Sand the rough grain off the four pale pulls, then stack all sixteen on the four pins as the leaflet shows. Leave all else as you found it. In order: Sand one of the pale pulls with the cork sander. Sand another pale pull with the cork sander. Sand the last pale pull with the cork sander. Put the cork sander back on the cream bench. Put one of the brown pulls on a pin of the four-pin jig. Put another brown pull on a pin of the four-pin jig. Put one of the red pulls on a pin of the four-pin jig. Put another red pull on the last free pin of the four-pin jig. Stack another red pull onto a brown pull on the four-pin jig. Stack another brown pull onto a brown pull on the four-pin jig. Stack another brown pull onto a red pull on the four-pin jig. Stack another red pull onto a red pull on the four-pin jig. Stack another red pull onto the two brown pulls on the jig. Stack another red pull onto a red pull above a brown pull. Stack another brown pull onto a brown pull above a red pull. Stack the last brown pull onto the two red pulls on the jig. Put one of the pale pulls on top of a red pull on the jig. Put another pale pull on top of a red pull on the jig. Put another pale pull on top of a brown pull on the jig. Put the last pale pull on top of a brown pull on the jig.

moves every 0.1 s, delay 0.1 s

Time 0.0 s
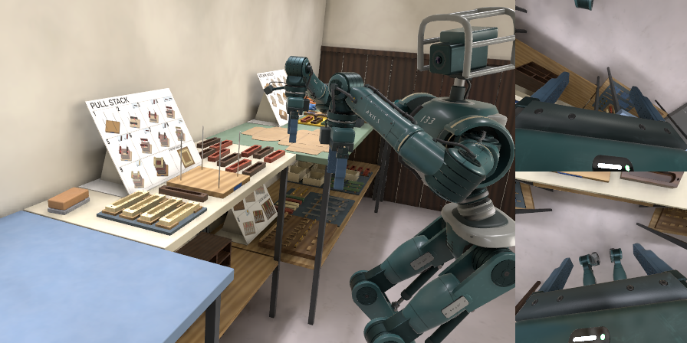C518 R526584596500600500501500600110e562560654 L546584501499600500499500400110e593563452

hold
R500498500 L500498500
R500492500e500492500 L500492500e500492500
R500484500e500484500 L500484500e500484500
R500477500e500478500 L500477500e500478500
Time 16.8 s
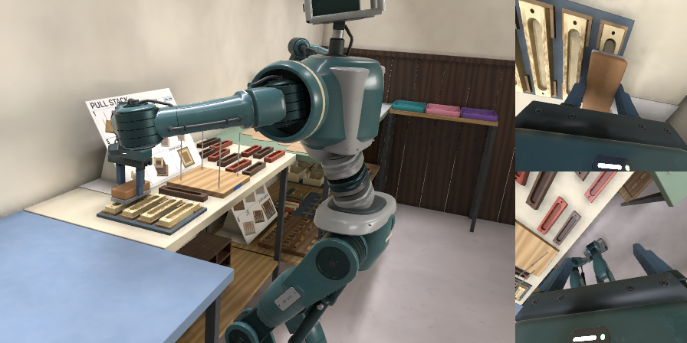C518 R530571646500600500582500557110e599537666 L415615541499600500407499538049e439553470

L505503509
L491503476
L482503455
L481503452
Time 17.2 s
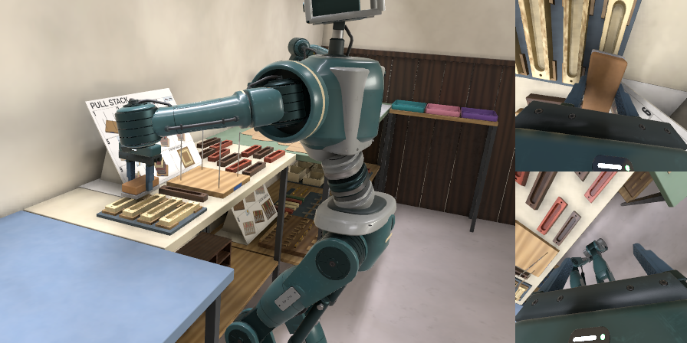C518 R530571646500600500582500557110e599537666 L417615546499600501407499538049e438554474

L481503452
L483502455
L492498468
L507494483
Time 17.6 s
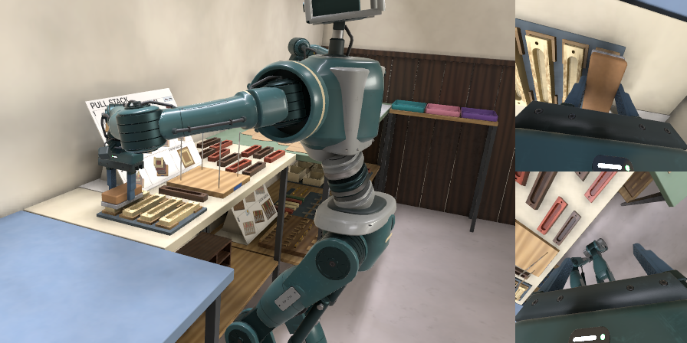C518 R530571646500600500582500557110e599537666 L410615527499600500407499538049e443552460

L523494488e509492483
L533498486
L527504488
L516508497
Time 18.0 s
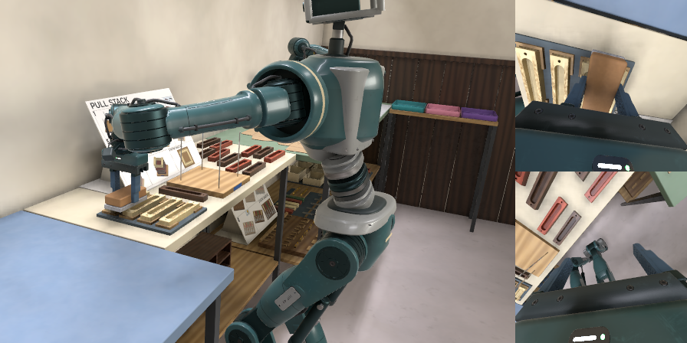C518 R530571646500600500582500557110e599537666 L418613521499600500407499538049e448549452

L512507516
L516503535
L519503545
L519503547
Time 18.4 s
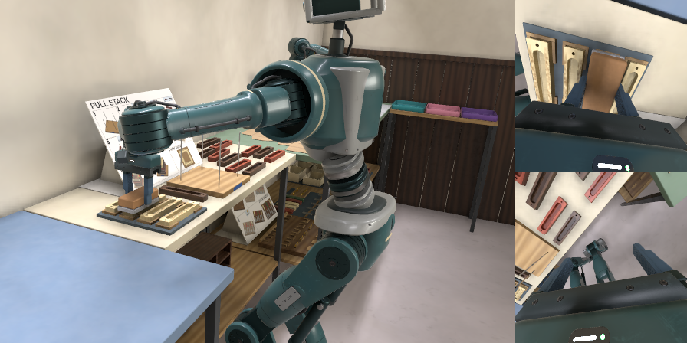C518 R530571646500600500582500557110e599537666 L424615526499600500407499538049e446551455

L519503546e483506539
L517502540
L503503506
L487503469
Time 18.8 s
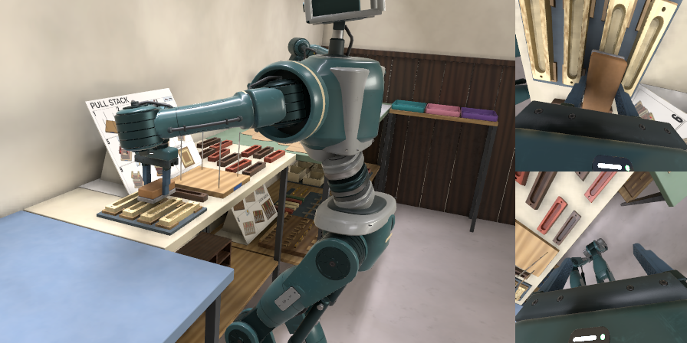C518 R530571646500600500582500557110e599537666 L432615544499600500407499538049e439553470

L477503446
L476503443
L477503444
L480503450
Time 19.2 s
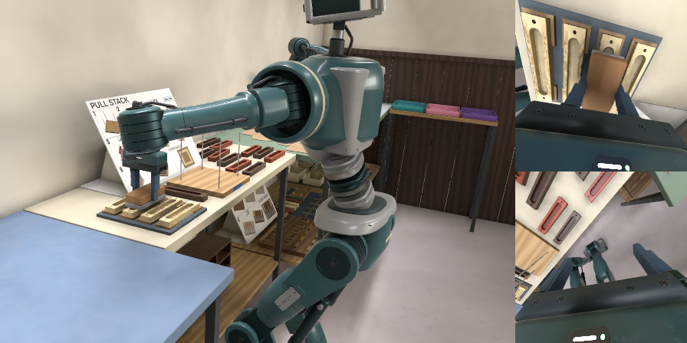C518 R530571646500600500582500557110e599537666 L425615528499600500407499538049e445551456

L494503487
L511503527
L521503552e478509536
L523503556e477508543
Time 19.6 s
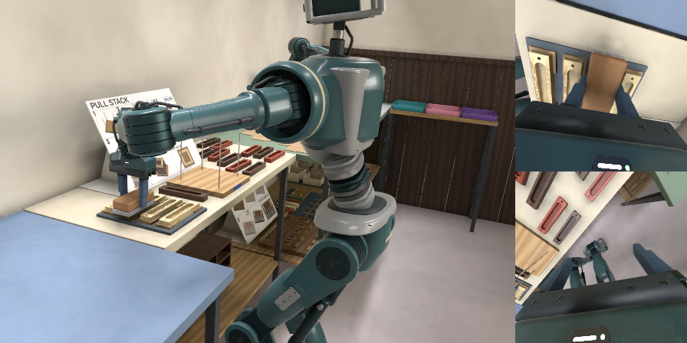C518 R530571646500600500582500557110e599537666 L423615522499600500407499538049e448550452

L524503556e479509546
L520502548e484509542
L505503512e496502511
L488503472
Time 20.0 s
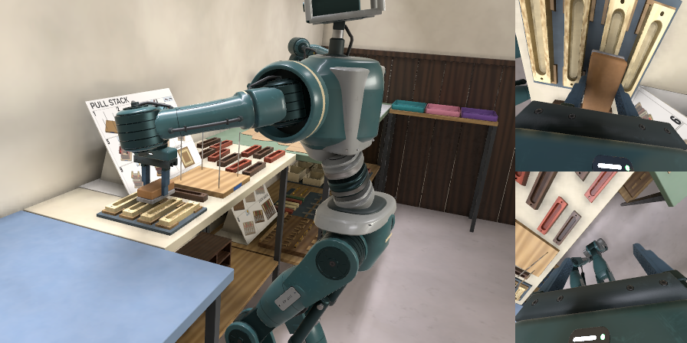C518 R530571646500600500582500557110e599537666 L431615544499600500407499538049e440554469

L478503447
L476503443
L476503443
L479503450
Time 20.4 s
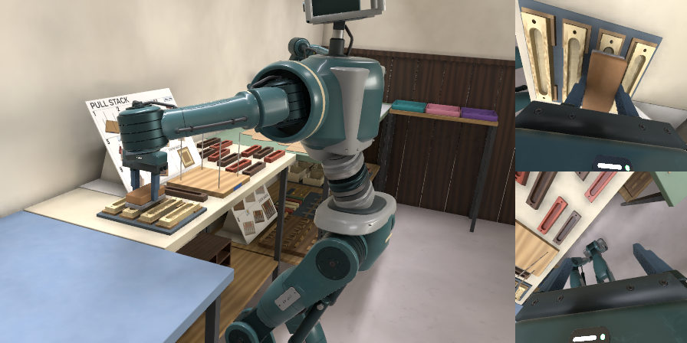C518 R530571646500600500582500557110e599537666 L425615528499600500407499538049e445551456

L493503483
L509503520
L518503543
L519503547e480507535
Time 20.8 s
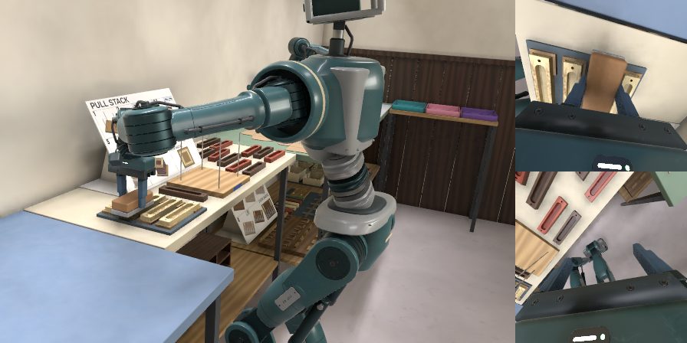C518 R530571646500600500582500557110e599537666 L422615520499600500407499538049e449550451

L519503546
L518503543
L512502528
L505502511
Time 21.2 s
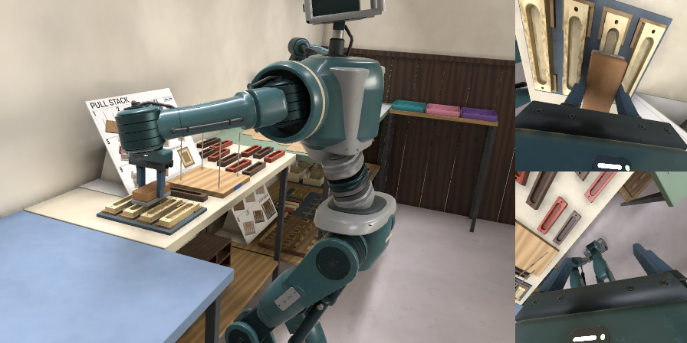C518 R530571646500600500582500557110e599537666 L429615539499600500407499538049e441553465

hold
hold
L493502483
L485503464
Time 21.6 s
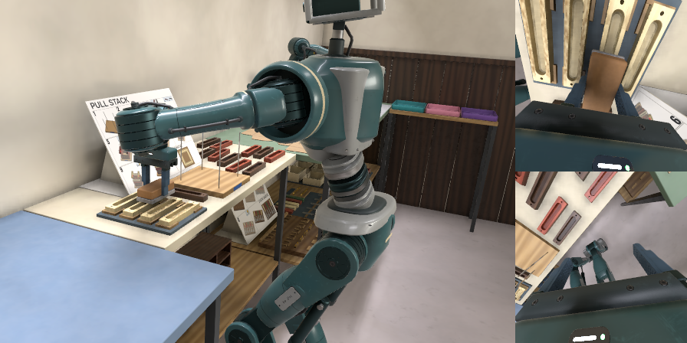C518 R530571646500600500582500557110e599537666 L431615542499600500407499538049e440553467

L480503453
L480503453
L480503453
L483503459
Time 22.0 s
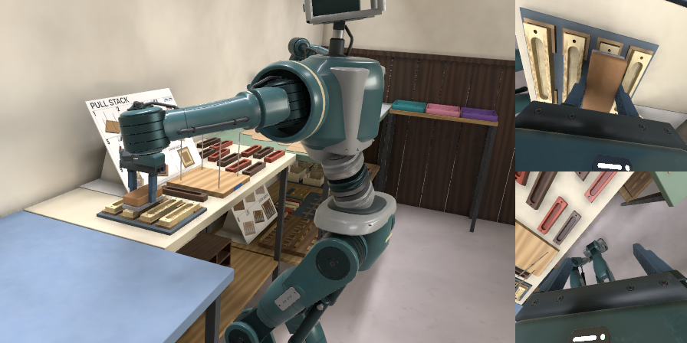C518 R530571646500600500582500557110e599537666 L424615526499600500407499538049e446551454

L497503492
L512503529e487504519
L521503552e477506537
L523503557e477509543
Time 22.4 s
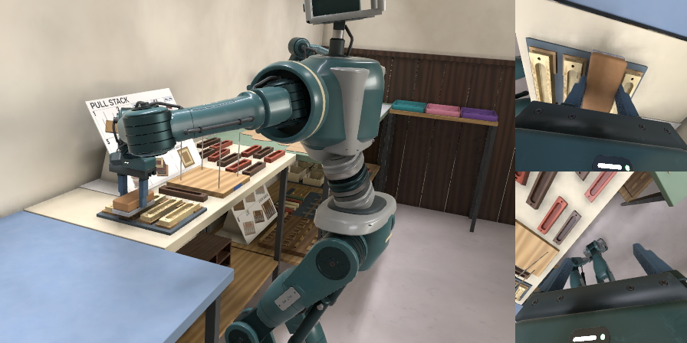C518 R530571646500600500582500557110e599537666 L422615521499600500407499538049e448550451

L523503556
L521503548
L505503511
L488503471
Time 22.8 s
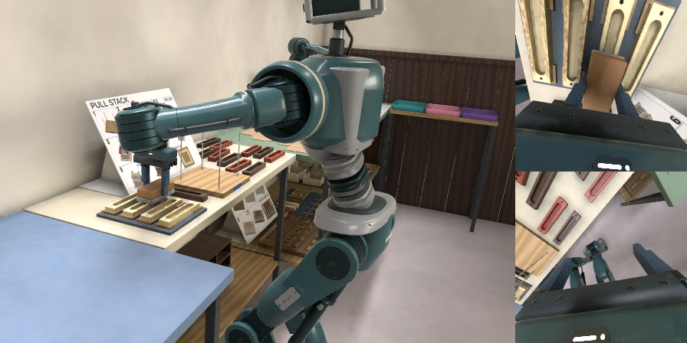C518 R530571646500600500582500557110e599537666 L431615544499600500407499538049e440554469

L478503447
L477503444
L476503444
L479503450
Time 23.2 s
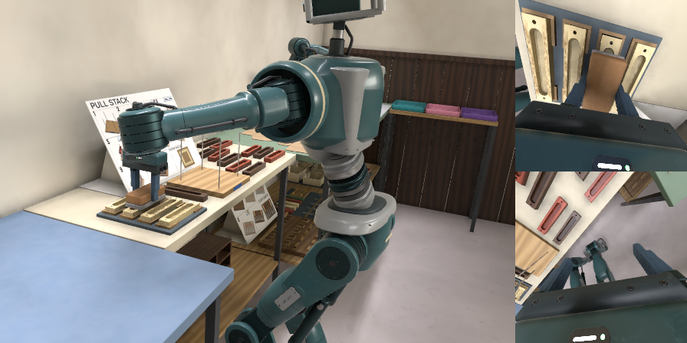C518 R530571646500600500582500557110e599537666 L425615528499600500407499538049e445551456

L493503483
L509503520e490502515
L518503543e481505529
L519503547
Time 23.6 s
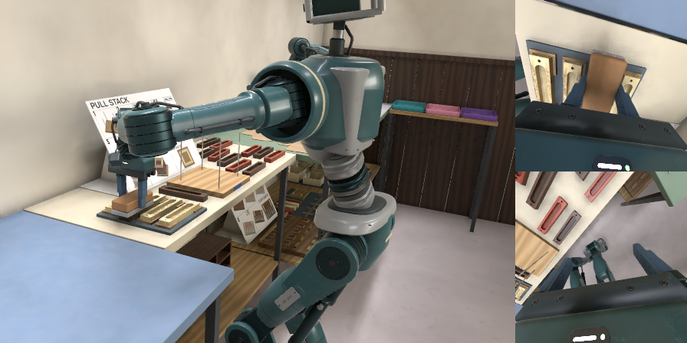C518 R530571646500600500582500557110e599537666 L422615520499600500407499538049e449550451

L519503546
L519502543
L517498526
L516494506
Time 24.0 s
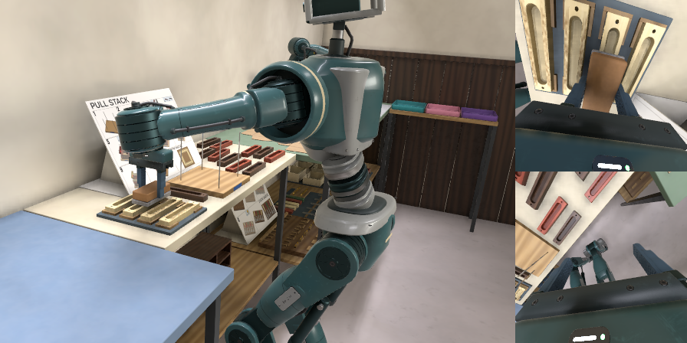C518 R530571646500600500582500557110e599537666 L430615539499600500407499538049e441553465

L524494492
L532498487
L527505489
L513508491500500499500
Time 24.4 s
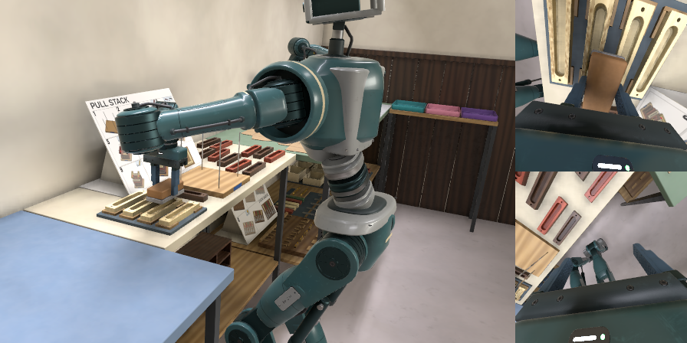C518 R530571646500600500582500557110e599537666 L440613538499600500407499538049e442553463

L497506480
L487503464
L482503454
L480503453
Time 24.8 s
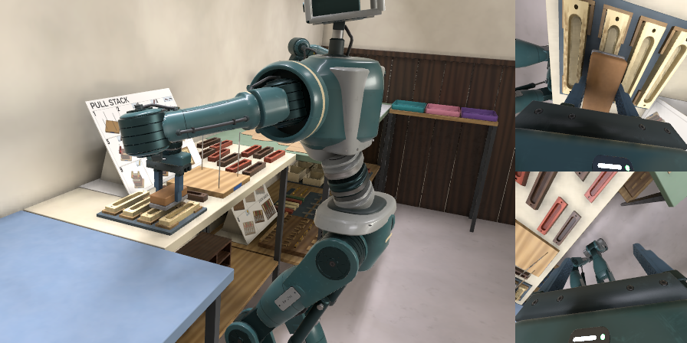C518 R530571646500600500582500557110e599537666 L441615530499600500407499538049e446552455

L480503453
L483503460
L497503493
L512503530e481505522
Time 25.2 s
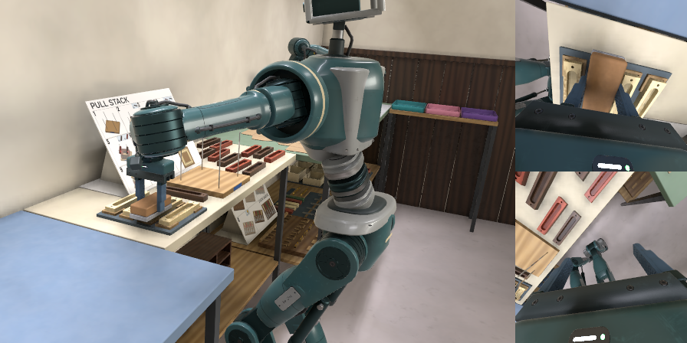C518 R530571646500600500582500557110e599537666 L433615512499600501407499538049e456548441

L522503553
L524503556
L524503555
L520503549
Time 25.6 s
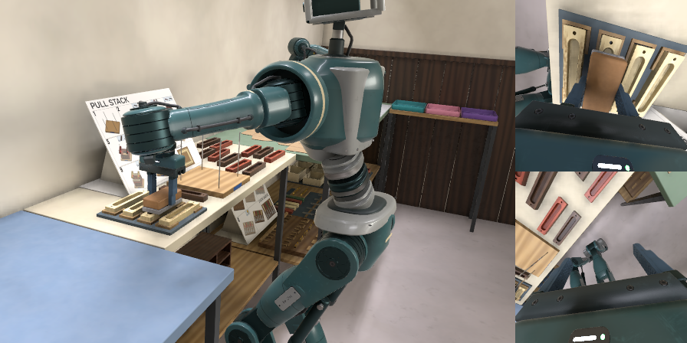C518 R530571646500600500582500557110e599537666 L440615528499600500407499538049e447551454

L506503516
L492503479
L483503456
L481503453
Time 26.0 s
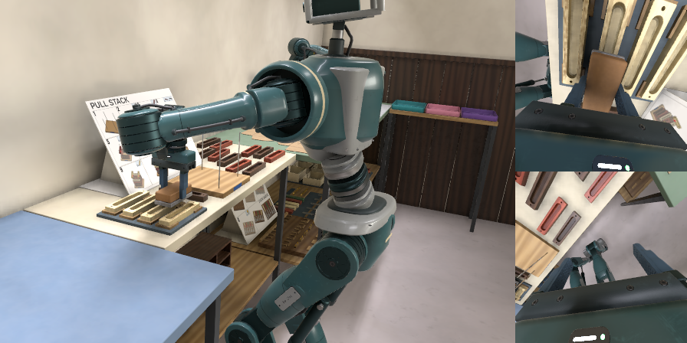C518 R530571646500600500582500557110e599537666 L443615536499600500407499538049e443553460

L480503454
L481503456
L488503470
hold
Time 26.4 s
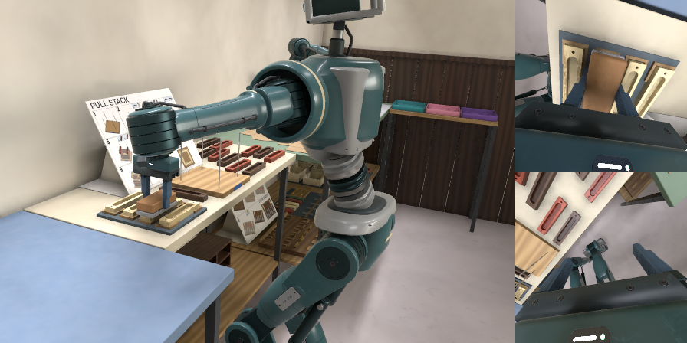C518 R530571646500600500582500557110e599537666 L435615517499600500407499538049e453549445

hold
hold
L507503518
L514503536e478508529
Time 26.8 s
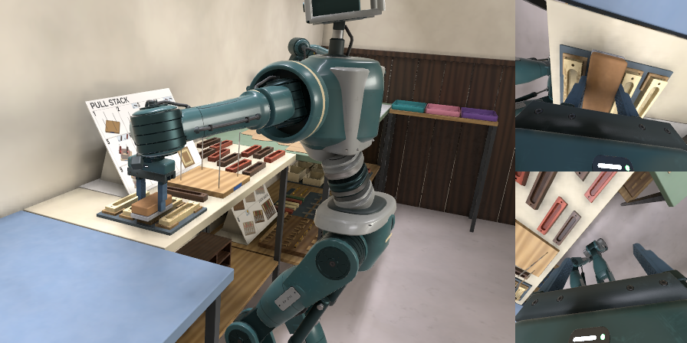C518 R530571646500600500582500557110e599537666 L434615514499600500407499538049e455548443

L519503547
L520503546
L520503546
L517503540
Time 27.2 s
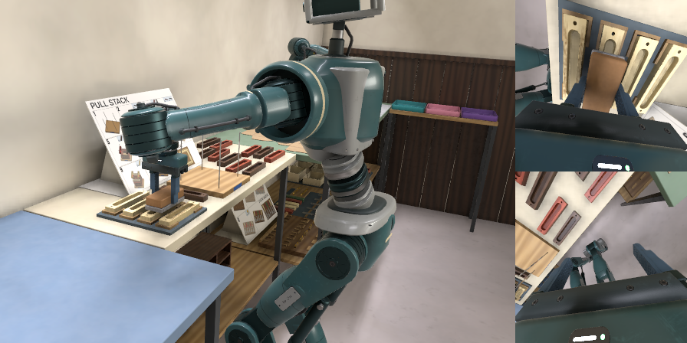C518 R530571646500600500582500557110e599537666 L441615530499600500407499538049e446552456

L503503507
L487503469
L478503447
L477503444
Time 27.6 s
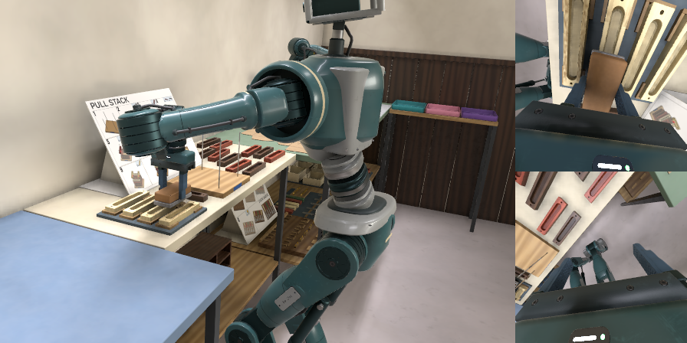C518 R530571646500600500582500557110e599537666 L442615534499600500407499538049e444553459

L477503444
L480503451
L495503487
L511503528e483505519
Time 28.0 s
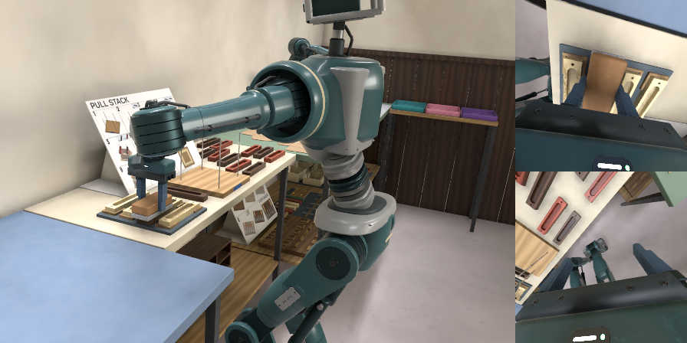C518 R530571646500600500582500557110e599537666 L433615512499600501407499538049e456548441

L521503552
L523503556
L524503556
L521503550
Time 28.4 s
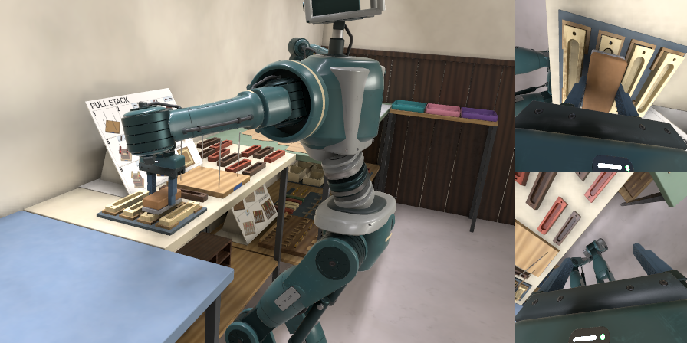C518 R530571646500600500582500557110e599537666 L440615528499600500407499538049e447551453

L505503513
L488503471
L479503447
L478503444
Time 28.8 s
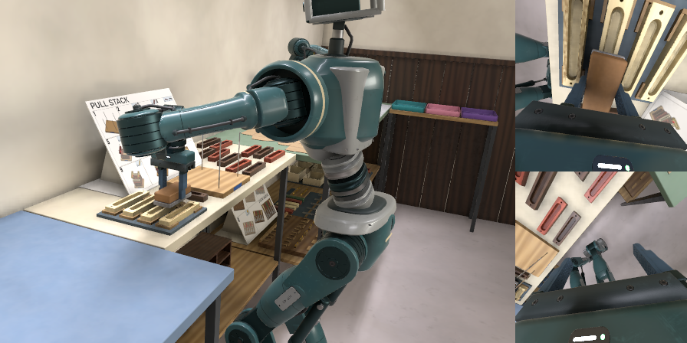C518 R530571646500600500582500557110e599537666 L442615534499600500407499538049e444553459

L477504444
L479503450
L494503487
L511503528e482507522
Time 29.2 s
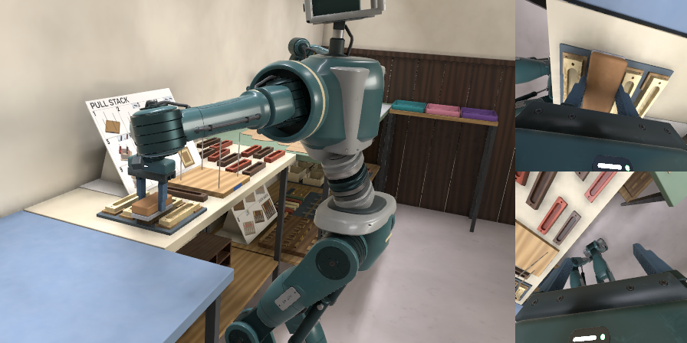C518 R530571646500600500582500557110e599537666 L434615512499600501407499538049e456548441

L521503552e469511540
L523503556
L524503555
L521503549
